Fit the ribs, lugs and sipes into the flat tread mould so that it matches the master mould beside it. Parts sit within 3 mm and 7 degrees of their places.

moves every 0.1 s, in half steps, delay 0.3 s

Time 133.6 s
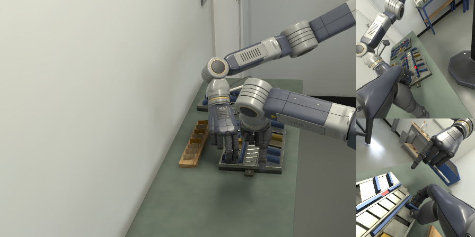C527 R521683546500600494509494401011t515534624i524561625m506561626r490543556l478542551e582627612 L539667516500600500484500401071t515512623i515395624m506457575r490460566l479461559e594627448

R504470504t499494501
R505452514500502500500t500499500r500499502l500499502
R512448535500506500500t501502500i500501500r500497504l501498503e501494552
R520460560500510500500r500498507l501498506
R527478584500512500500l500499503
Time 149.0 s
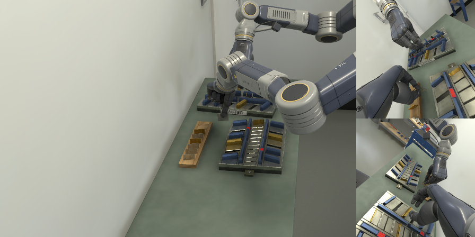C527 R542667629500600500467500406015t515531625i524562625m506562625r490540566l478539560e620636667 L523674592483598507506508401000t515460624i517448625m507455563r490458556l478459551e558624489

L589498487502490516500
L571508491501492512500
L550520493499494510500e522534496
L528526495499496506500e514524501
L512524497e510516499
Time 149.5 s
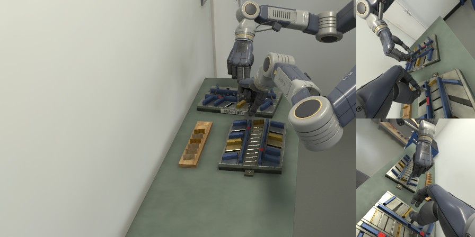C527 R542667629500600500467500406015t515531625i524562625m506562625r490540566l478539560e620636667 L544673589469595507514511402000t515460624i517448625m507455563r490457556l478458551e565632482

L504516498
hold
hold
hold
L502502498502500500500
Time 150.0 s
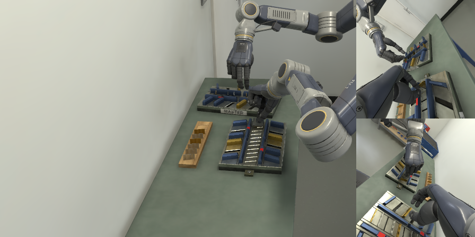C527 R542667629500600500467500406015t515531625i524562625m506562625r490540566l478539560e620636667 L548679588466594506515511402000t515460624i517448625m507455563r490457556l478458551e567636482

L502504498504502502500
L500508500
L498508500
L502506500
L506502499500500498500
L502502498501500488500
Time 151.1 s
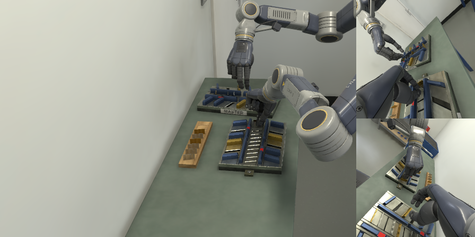C527 R542667629500600500467500406015t515531625i524562625m506562625r490540566l478539560e620636667 L547682589479597508516512402000t515460624i517448625m507455563r490457556l478458551e566634481

hold
hold
hold
L502504498t502492498i501508498
Lt501497499i500503499
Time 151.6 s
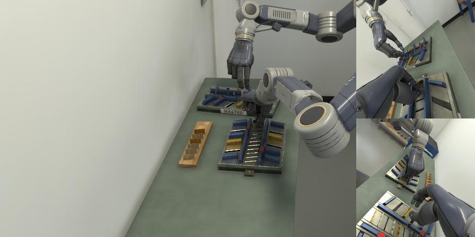C527 R542667629500600500467500406015t515531625i524562625m506562625r490540566l478539560e620636667 L547682589485598509517512402000t516460623i517448625m507455563r490457556l478458551e566633481

Lt500501500i500499500
Lt500503500i500498499
Lt500503500i499494501
Li499493501
Li499493500
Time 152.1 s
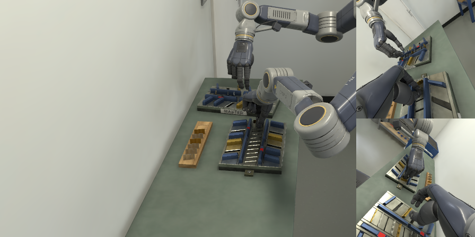C527 R542667629500600500467500406015t515531625i524562625m506562625r490540566l478539560e620636667 L547683589485598509517512402000t515463624i517449626m507455563r490457556l478458551e566633481

Li500496499
hold
hold
L502496500t500499500i499498500m500501504r500502504l500500502
L502480500m500501505l500500503
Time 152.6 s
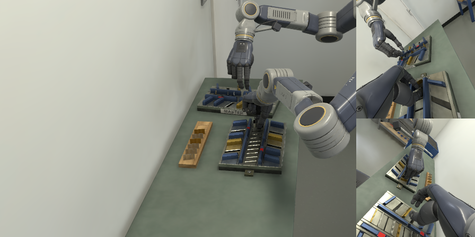C527 R542667629500600500467500406015t515531625i524562625m506562625r490540566l478539560e620636667 L547683588485598509517511402000t515464624i517444625m507455563r490457556l478458551e566633481

L498464498t500500501i499498500m500500503r500501504l500501503e486476501
L481456496t500501500m500502504r500500502l500500503
L461460492498502500500m500502504r500500502l501502504
L436478488498506500500t500501500m500502504r500500502
L416498486498508500500m500500502r500500502l501501503
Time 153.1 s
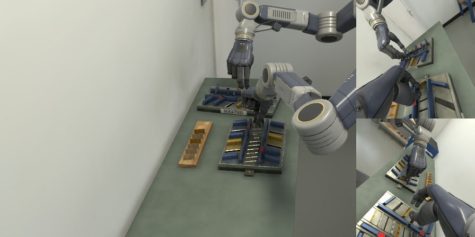C527 R542667629500600500467500406015t515531625i524562625m506562625r490540566l478539560e620636667 L545677588485598509517512402000t515464624i516441625m507457567r490458560l478459555e564629480

L408504483498506500500m500499502r500500502
L408506483498506500500r500500502l500500502
L410506485498508500500m500499502r500500502
L412506485498508500500e487498533
L422504486500506502500r500501501e487498533
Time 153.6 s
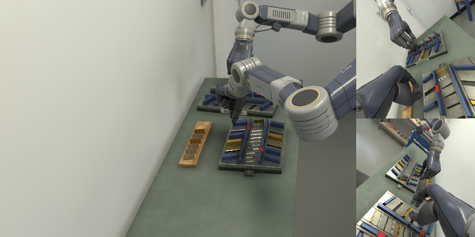C527 R542667629500600500467500406015t515531625i524562625m506562625r490540566l478539560e620636667 L522675585486599507511509401001t515465624i516441625m507458572r490459564l479461559e560623483

L432502487500504502500m499499501r500501501e488498535
L451502489498504502500
L469500493
L486500497
hold
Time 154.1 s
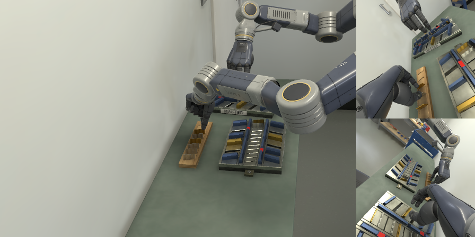C527 R542667629500600500467500406015t515531625i524562625m506562625r490540566l478539560e620636667 L502677581486599507505508400001t515465624i516441625m506457574r490460566l478461560e557623491

L502498498500500500500
hold
hold
L502518498
L502536498
L504538500
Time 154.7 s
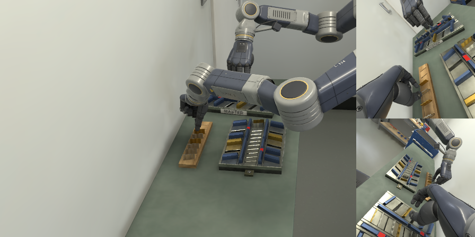C527 R542667629500600500467500406015t515531625i524562625m506562625r490540566l478539560e620636667 L500677581486599507505508400001t515465624i516441625m506456574r490460566l478461560e556623493

L504532500
L502518500
hold
hold
Lt500496500i500502500
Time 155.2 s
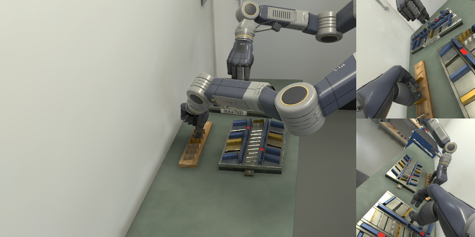C527 R542667629500600500467500406015t515531625i524562625m506562625r490540566l478539560e620636667 L500685581486599507505508400001t515465624i516441625m506456574r490460566l478461560e558627495

Lt500495500i500503501
hold
Lt500496500i501505500
Lt500496500i501506499
Lt500498499i501504499
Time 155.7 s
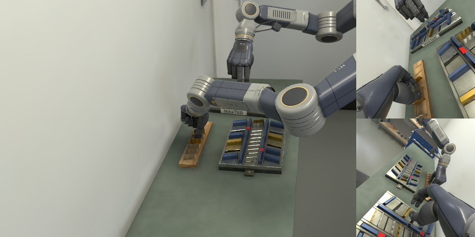C527 R542667629500600500467500406015t515531625i524562625m506562625r490540566l478539560e620636667 L500685581486599507505508400000t515461624i516443626m506456574r490460566l478461560e558627495

L504496498t500494497i501507497m500500498r500500499l500500499
L504482498t501490496i502511496m501500497r500500497l501500497
L504466498t501489496i502511496e491480495
L512450499m500500497r500500497l501499497e491472487
L526444497m500500497r500500497l501500498e496476478
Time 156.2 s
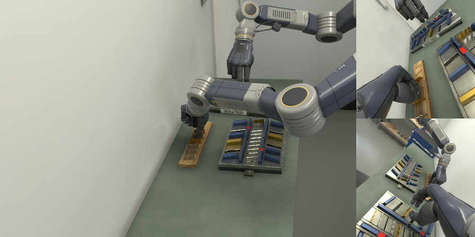C527 R542667629500600500467500406015t515531625i524562625m506562625r490540566l478539560e620636667 L500684581486599507505508400000t515460624i517447625m506456572r490460564l479461559e558627494

L552462495m500500497l500500498e505486465
L572486493m500500497r500500497l500500498e512498459
L566496493e513504467
L546498495m500500497r500499497l500499498e508502481
L524500498
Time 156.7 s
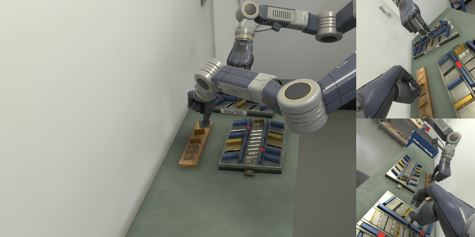C527 R542667629500600500467500406015t515531625i524562625m506562625r490540566l478539560e620636667 L510674580485599507505508400000t515459624i517447625m506456568r490460560l479460555e558622485

Lm500500497l500499498
hold
Lt502490496i501510496m500499498r500499499
L506498499
L520498498500500504500
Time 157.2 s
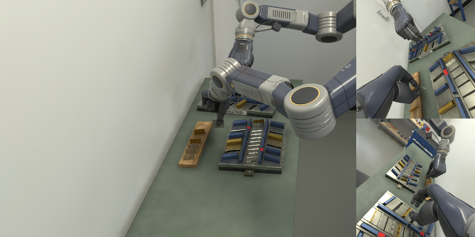C527 R542667629500600500467500406015t515531625i524562625m506562625r490540566l478539560e620636667 L516674580486599507505508400000t515459624i517447625m506456564r490459557l478459552e560622482

L540496496501498508500r499499499l500499499
L566496493503494512500
L584494491503492514500
L592492491504494516500
L590496493503494514500e529524473
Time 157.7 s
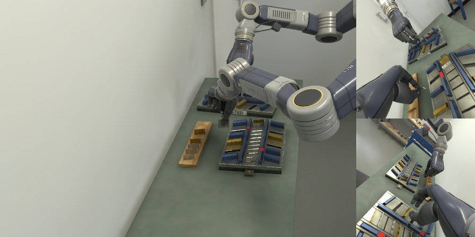C527 R542667629500600500467500406015t515531625i524562625m506562625r490540566l478539560e620636667 L524674579480598508507509401000t515459624i517447625m506455563r490458556l478458551e562622477

L574510494503494512500e530536483
L552524497501496510500
L528528497
L510526499
L502516498500500500500
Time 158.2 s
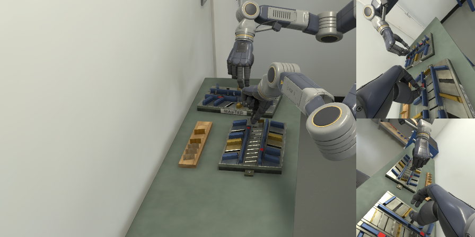C527 R542667629500600500467500406015t515531625i524562625m506562625r490540566l478539560e620636667 L544675577468594509511513401000t515459624i517447625m506455563r490458556l478458551e571631470

hold
hold
hold
L504502500500498500500
L504506500
L502508500500498500500
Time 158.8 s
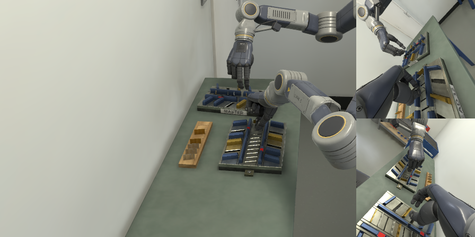C527 R542667629500600500467500406015t515531625i524562625m506562625r490540566l478539560e620636667 L545679577468594509511513401000t515459624i517447625m506455563r490458556l478458551e573633469

L498508500
L502506500
L506504499502500498500
L502504498501500490500
L496506498502500478500
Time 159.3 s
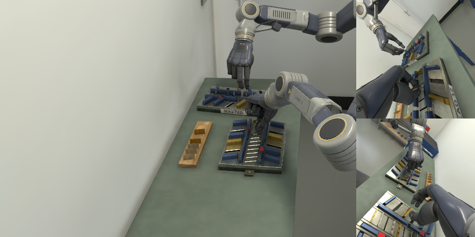C527 R542667629500600500467500406015t515531625i524562625m506562625r490540566l478539560e620636667 L545681577468594508512513402000t515459624i517447625m506455563r490458556l478458551e574635470

L494508499502500476500
L494510499502500478500
L498506498501500486500
hold
hold
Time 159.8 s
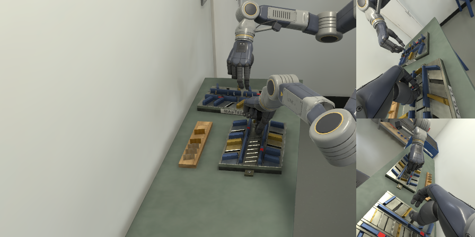C527 R542667629500600500467500406015t515531625i524562625m506562625r490540566l478539560e620636667 L545683577482598510514512402000t515459623i517447625m506455563r490458556l478458551e570630470

hold
Lt502493498i501508497
L502500498t501498499i500503499
Lt500501500i500499500
Lt500502500i500498500
Lt500503500i500497500
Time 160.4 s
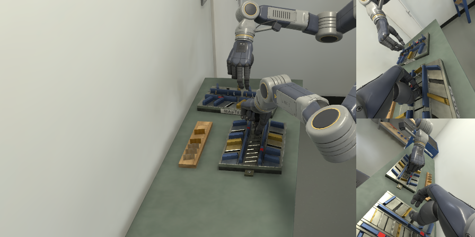C527 R542667629500600500467500406015t515531625i524562625m506562625r490540566l478539560e620636667 L544683577486599510515512402000t515459623i516446625m506455563r490458556l478458551e570630470

Lt500503500
L502500500t500503501
Lt501504501
L502496500
L502478500
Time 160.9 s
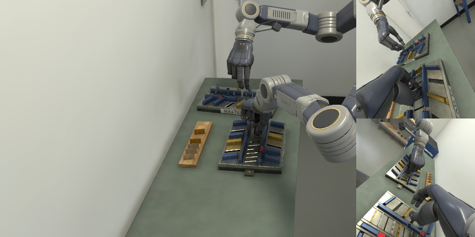C527 R542667629500600500467500406015t515531625i524562625m506562625r490540566l478539560e620636667 L544683577486599510515512402000t515461623i516443625m506455563r490458556l478458551e570630470

L498458500t500502500e486474499
L475456507500502500500i499498500m500501505r500500503l501502502e475464509
L447464513498504500500t499500500m500501504r500501504l500501503e466464526
L422480522498506500500t499501501m500501507r500502507l501502506e464474540
L406498526498506502500r500500504l500501503e467486550
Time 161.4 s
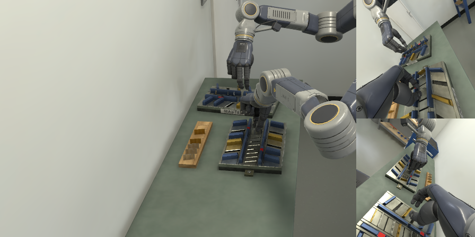C527 R542667628500600500467500406015t515531625i524562625m506562625r490540566l478539560e620636667 L542677578486599510514512402001t516465624i516443625m506456564r490458556l478458551e567625471

L400506526498506502500m500499504r500500504e470496559
L402506524498508502500m500500502r500500502l500500502e473502567
L410506523498506502500m500500502r500500502e477504569
L422506520498504502500m500500502r500500502e479502568
L441504514498504502500m500500502l501500502
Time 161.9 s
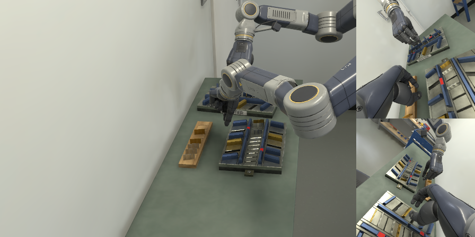C527 R542667629500600500467500406015t515531625i524562625m506562625r490540566l478539560e620636667 L517676584486599508508509401002t515466625i516441626m507456571r490459564l478460556e558621485

L461502508r500501501
L482500502
hold
hold
L502518498
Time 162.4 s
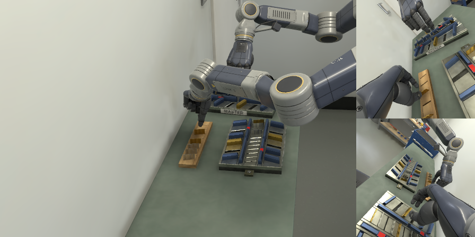C527 R542667629500600500467500406015t515531625i524562625m506562625r490540566l478539560e620636667 L502677588486599507505508400002t515466625i516441626m507456574r490460566l479460559e555621497

L500536500
L500538500
L502530498
L504518498
hold
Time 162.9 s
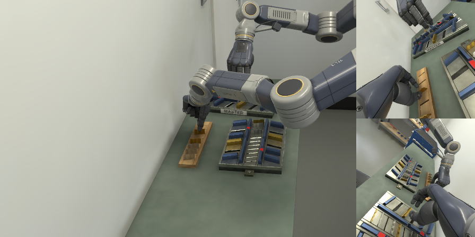C527 R542667629500600500467500406015t515531625i524562625m506562625r490540566l478539560e620636667 L502683588486599507505508400002t515466625i516441626m507456574r490460566l479460559e556625498

hold
Lt500495500i500504500
Lt500494500i500505500
Lt501494500i501506500
Lt501495500i501505500
Lt501494498i501506498
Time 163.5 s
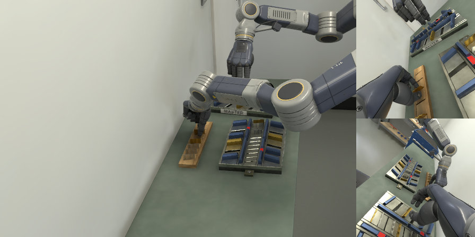C527 R542667629500600500467500406015t515531625i524562625m506562625r490540566l478539560e620636667 L502685588485599507505508400000t515464625i516443626m507456574r490460566l479460559e556626499

Lt501490496i502510496m500500497r500500497l500500498
L502496500t501488495i502512495
L502482498m500500497r500500497l501500497
L504464498m500500497r500500497e491478495
L512448495m500500497l501499498e490470485
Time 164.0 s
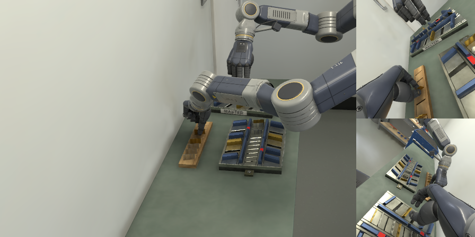C527 R542667629500600500467500406015t515531625i524562625m506562625r490540566l478539560e620636667 L502685588486599507505508400000t515459624i517446626m507456572r490460564l479460558e556626499

L523444492m500500497r500500497l500500498e494472477
L546462479e504484457
L568486473m500500497r500499497l500500498e513496446
L562498476
L545500483m500500497r500499498l500499498
